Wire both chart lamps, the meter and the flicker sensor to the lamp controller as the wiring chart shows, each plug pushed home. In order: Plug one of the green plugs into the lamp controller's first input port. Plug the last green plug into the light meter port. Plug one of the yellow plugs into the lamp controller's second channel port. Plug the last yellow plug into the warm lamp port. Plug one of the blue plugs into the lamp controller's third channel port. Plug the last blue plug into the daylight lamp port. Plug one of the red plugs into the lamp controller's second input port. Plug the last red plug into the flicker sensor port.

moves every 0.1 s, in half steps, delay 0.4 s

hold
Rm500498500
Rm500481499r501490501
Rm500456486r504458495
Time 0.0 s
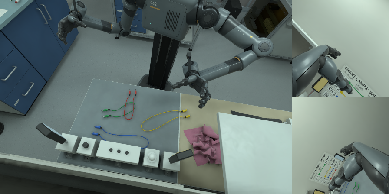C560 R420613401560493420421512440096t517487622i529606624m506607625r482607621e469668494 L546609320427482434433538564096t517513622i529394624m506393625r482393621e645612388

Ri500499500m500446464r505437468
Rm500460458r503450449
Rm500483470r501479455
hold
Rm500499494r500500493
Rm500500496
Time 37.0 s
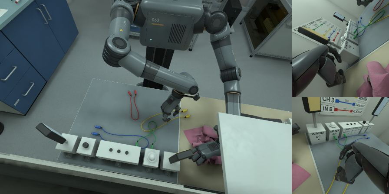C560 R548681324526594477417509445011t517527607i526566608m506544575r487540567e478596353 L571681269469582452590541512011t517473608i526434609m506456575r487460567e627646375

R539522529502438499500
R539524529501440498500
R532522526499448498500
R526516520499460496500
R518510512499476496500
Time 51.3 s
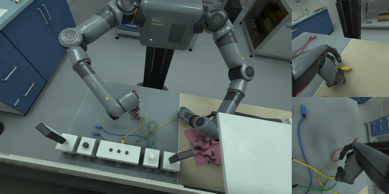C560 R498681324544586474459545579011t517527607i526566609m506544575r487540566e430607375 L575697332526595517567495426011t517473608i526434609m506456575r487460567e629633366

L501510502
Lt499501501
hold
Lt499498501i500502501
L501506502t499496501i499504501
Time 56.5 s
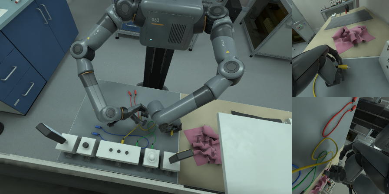C560 R515681319586536462531523592011t517527607i526566609m506544575r487540566e429632387 L550694307504595469404496473000t516467607i525446609m506455563r486457556e592607343

L485496430t503488495i499510494
L487496439t504486494i499512492r500500501
L492496455501502502500t504484492i499514490
L497498476t505482491i499516489
L500500492t505483491i499515490
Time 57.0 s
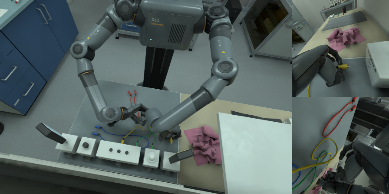C560 R515681319586536462531523592011t517527607i526566609m506544575r487540566e429631387 L547694296505595470404496472001t517468607i525446609m506455563r486457556e586608343

R502500499 Lt504487494i499511493m500500499r500500499
Lt504490495i499509495
L499500498
L498500494502502499500
L497500490504506499500
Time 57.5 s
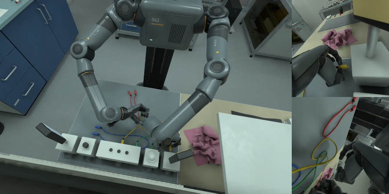C560 R515681319586536462531523592011t517527607i526566609m506544575r487540566e429631387 L546693287504595470404495473001t517467607i525446609m506455563r486457557e579609344

L497500488
L499500490
L500500492
L500498492
L499498488t504487494i499511493m500500501r500500501
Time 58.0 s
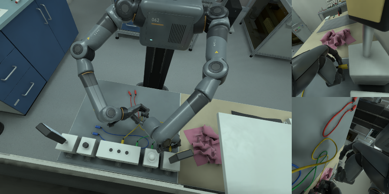C560 R515681319586536462531523592011t517527607i526566609m506544575r487540566e429632387 L545693286503596472403496475001t517468607i525446609m506455563r486457556e578610345

L498498484t504485493i499513492
L495500483t505483492i499515490
L495500481t506482491i499517489
R498502499 L493500481t507480489i499519487
L492500486i499519486
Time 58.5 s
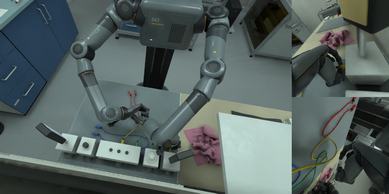C560 R515681319586536462531523592011t517527607i526566609m506544575r487540566e429632387 L545693284503596472403496475001t516467607i525446609m506455563r486457556e576610345

L494496487
L496496487
L498498486
L500498485t505481489
L498498486
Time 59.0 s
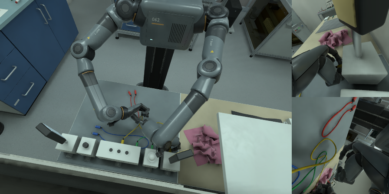C560 R515681320586536462531523592011t517527607i526566609m506544575r487540566e429632387 L545693283503596472403496475000t515465607i525445609m506455563r486457557e573611346

hold
L498500494
L500500500
L502500501
R501500498 L500500500
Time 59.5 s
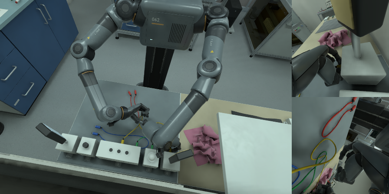C560 R515681320586536462531523592011t517527607i526566609m506544575r487540566e429631387 L545693282503596472403496475000t513464606i525445609m506455563r486457557e573611346

hold
hold
L496500495
L493498489
L492498488
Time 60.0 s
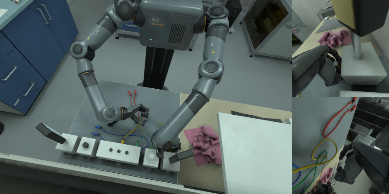C560 R515681319586536462531523592011t517527607i526566609m506544575r487540566e429632387 L545693282503596472403496475000t513465606i525445609m506455563r486457557e574611345

L492498486
L494496487
R495502497 L494496487
L496496487
L498498486
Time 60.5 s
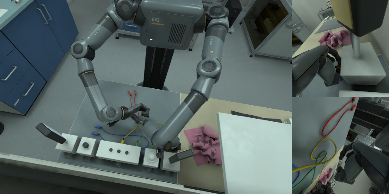C560 R515680320586536462531523592011t517527607i526566609m506544575r487540566e429632387 L545693282504596472403496475000t512464606i525445609m506455563r486457557e572612346

L496500487
L492500488
hold
R499504496 L490498486
L492498486
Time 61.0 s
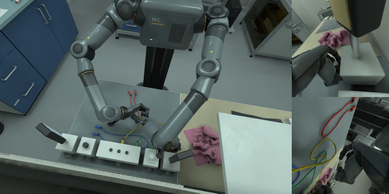C560 R515680320586536462531523592011t517527607i526566609m506544575r487540566e429631387 L545693282503596472403496475000t512464606i525445609m506455563r486457557e572612346

L494498487
L498498492
L502500499
L500500500
R501500498 L502500499
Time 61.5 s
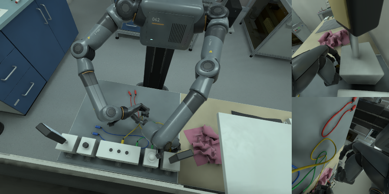C560 R515681320586536462531523592011t517527607i526566609m506544575r487540566e429632387 L544693281504596472403496475000t511463606i525444609m506455563r486457557e571612347

hold
hold
R483498498504498513500t500497501i500503500 Lt506487493i499516490
R462494498507494531500t501492501i501508500 Lt502495498i499506497
R445490496508490545500t500489502i501511500 Lt500501500i500499500
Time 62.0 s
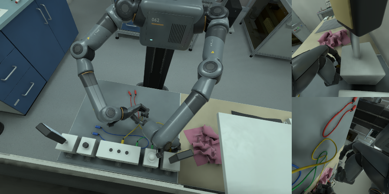C560 R515681319585536462531523592011t517527607i526566609m506544575r487540566e429632387 L545693282503596471403496475000t512464606i525445609m506455563r486457557e573611346

R432490496510488558500t500491501 L498496501t500501500
R428490495509488562500t500496499 L501482512t500502500i500498500
R426492495505488565500 L504466530i500498500
R425496498502488566500 L510462558t501505500i500494499m500500502r500501501
R420498497497484565500 L513464577t503507500i501492499m500501505r500501505
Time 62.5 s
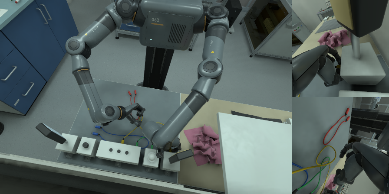C560 R506680319576557469520525595025t517518609i527575609m506544575r487540566e427624384 L545693282503596472403496476000t511465606i525443610m506455563r486457557e574611346

R410504496497476563500 L514472573t504505501m500500506r500501505
R397510495497470559500 L509480556t503503501m500500506r500501505
R389516495501466556500 L502490531t503501501m500500505r500501505
R384522494503464555500 Lm500501505r500501504
R391526495500466554500 L500500500r500501503
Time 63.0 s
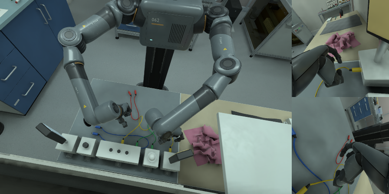C560 R480681318530593477488528595028t517516608i527577609m506544575r487540566e429605375 L547684296503596471403496476010t514472606i526435609m506456568r487458561e588602343

R402528498496470553500
R423522500494476545500
R446516500493482533500
R471510500495490520500
hold
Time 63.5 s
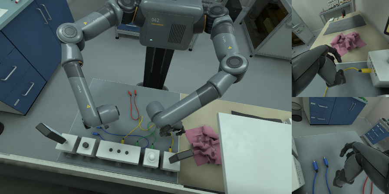C560 R452686317493598480452514587028t517516608i527577609m506544575r487540566e431600372 L547683300503596471403496476011t517473607i526434609m506456575r487459566e590601343

hold
R501500502
L499498504
L495498528504496501500
L493496558509492502500
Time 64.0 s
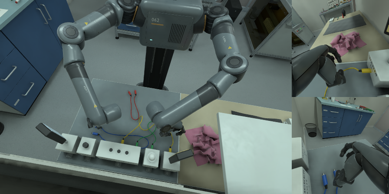C560 R442689317476594474441507580028t517516608i527577609m506544575r487540566e432599372 L547683300503596472403496476011t517473607i526434609m506456575r487460566e590601343

L491496588513488503500
R500502500500498500500 L487494605514484506500e515492500
R498510492504488499500 L484494616514476513500
R496522485505476496500 L480492617514466519500
R497530480507466496500 L476494610511456524500
